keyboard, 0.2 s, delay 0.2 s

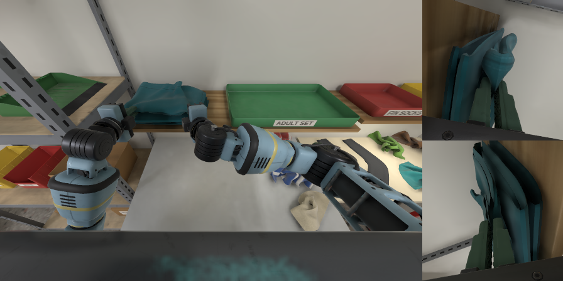R -73 287 425, -34 19 92, 0 98 -20, 4. L -280 289 430, 4 21 98, 0 -98 21, 7. Base. Head 0 46. Camera 1436, 0 72 70, 100 0 0

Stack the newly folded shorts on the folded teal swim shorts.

R> x4
